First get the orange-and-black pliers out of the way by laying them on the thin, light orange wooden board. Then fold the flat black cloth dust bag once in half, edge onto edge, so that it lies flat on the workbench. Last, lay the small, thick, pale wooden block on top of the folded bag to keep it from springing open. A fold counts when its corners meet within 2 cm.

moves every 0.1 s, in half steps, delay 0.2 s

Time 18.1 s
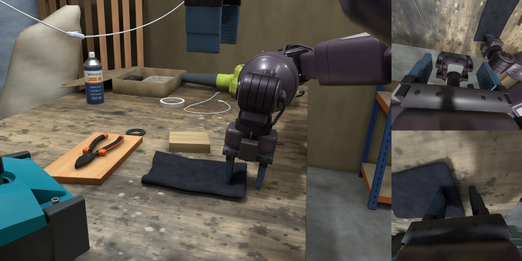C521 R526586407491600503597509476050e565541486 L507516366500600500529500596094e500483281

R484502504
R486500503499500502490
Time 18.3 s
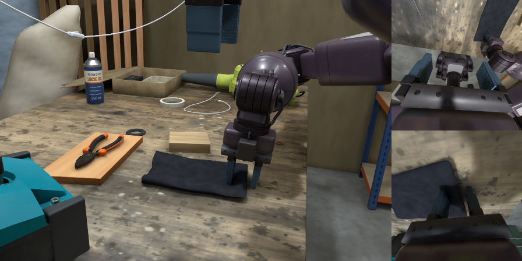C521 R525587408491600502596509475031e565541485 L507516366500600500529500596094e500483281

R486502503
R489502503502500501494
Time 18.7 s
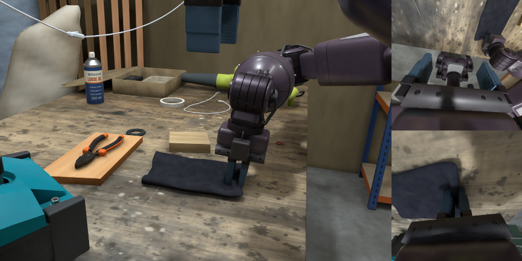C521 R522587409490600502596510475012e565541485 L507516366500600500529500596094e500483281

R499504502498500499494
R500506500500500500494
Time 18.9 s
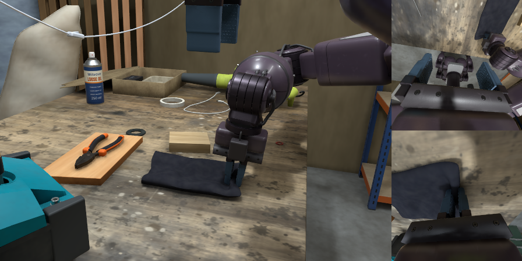C521 R521587409490599503596510476011e565541485 L507516366500600500529500596094e500483281

R500506500500500500500
hold
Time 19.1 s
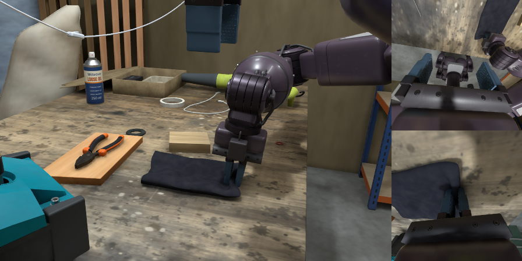C521 R521587409490599502596510476011e565541485 L507516366500600500529500596094e500483281

hold
hold
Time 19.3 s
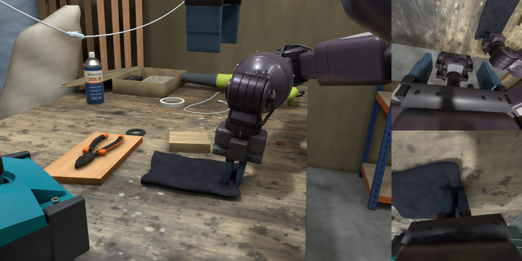C521 R521587409490599503596510476011e565541485 L507516366500600500529500596094e500483281

hold
R489482503498500496500
R477464507496500491500
R466444510496498488500
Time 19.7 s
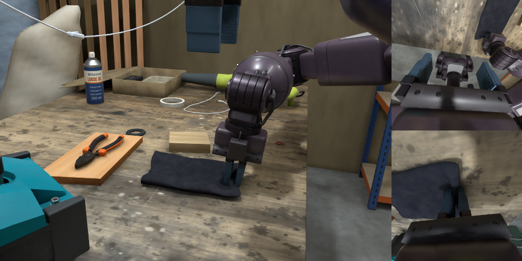C521 R521587409490599503596510476011e565541485 L507516366500600500529500596094e500483281

R462438512497498486500
R450440514497500486500
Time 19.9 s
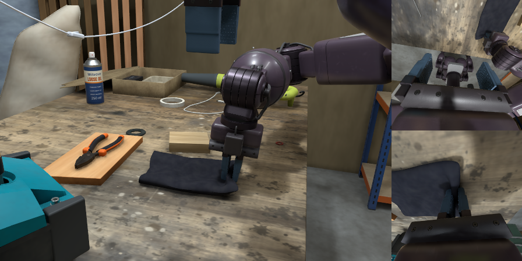C521 R519584409492600502597508476010e564539485 L507516366500600500529500596094e500483281

R440452518498500487500
R432468520498500485500
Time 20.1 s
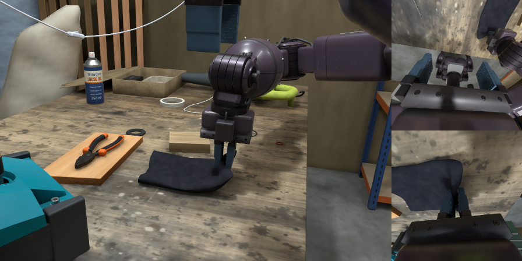C521 R515577411498600500597502476010e562536484 L507515366500600500529500596094e500483281

R428482520495500481500
R428500520494500475500
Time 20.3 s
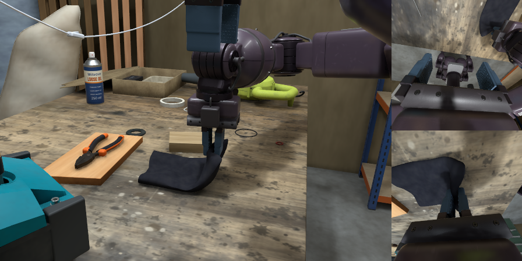C521 R509571412503600499597497476010e559534482 L507516366500600500529500596094e500483281

R428514520492500470500
R433530518493500465500e452492448
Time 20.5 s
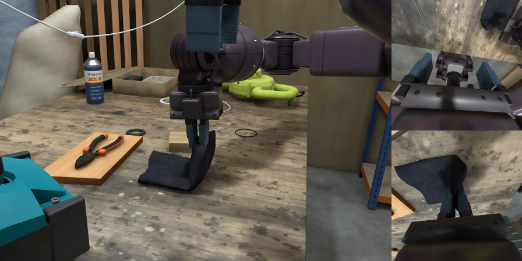C521 R501569414510599497597490476010e555533479 L507516366500600500529500596094e500483281

R437536516492498467500e451486442
R450532514493500473500e459486448
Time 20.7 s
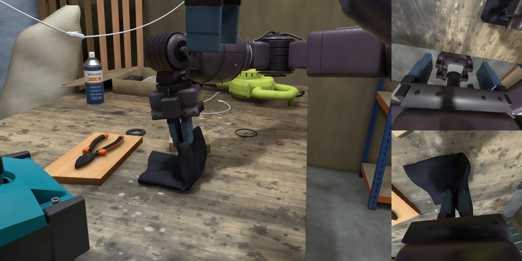C521 R496570416517598495596482477010e551534474 L507516366500600500529500596094e500483281

R466526510496500479500e467490457
R483514506499500490500e482492475
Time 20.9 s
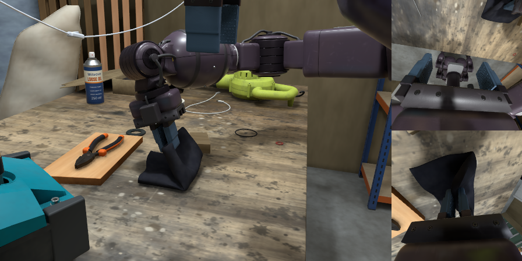C521 R487574418533594491591466478011e546532468 L507516366500600500529500596094e500483281

R495506501
hold
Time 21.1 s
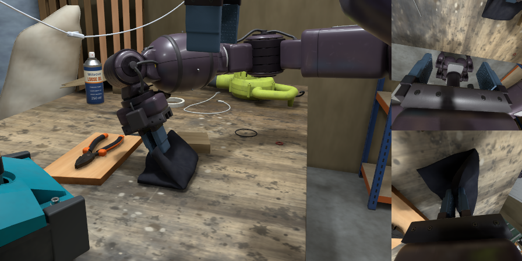C521 R484576420541591489588458479011e542531464 L507516366500600500529500596094e500483281

hold
hold
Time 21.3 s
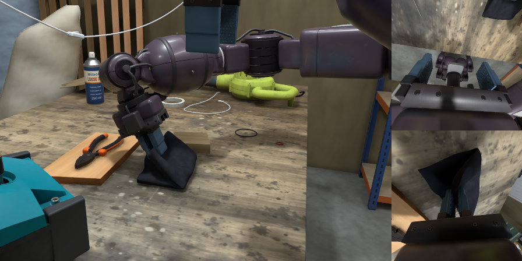C521 R483577420542590489588457479010e541530462 L507516366500600500529500596094e500483281

hold
R499500502
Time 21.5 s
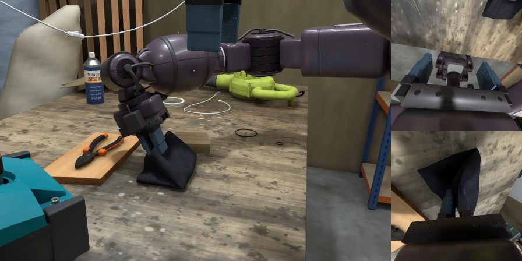C521 R483577420541590489588457479011e541530463 L507516366500600500529500596094e500483281

hold
hold
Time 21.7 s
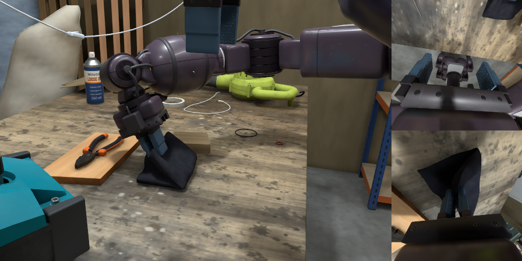C521 R483577420542590489588457479011e541531463 L507516366500600500529500596094e500483281

hold
hold
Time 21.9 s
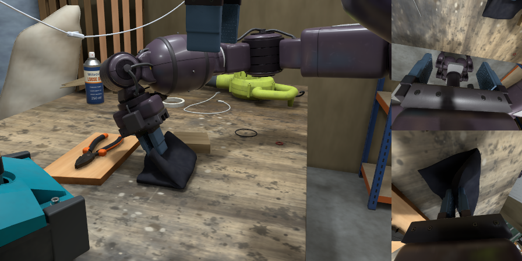C521 R483577420541590489588457479010e541530462 L507516366500600500529500596094e500483281

hold
R490506501499500497500
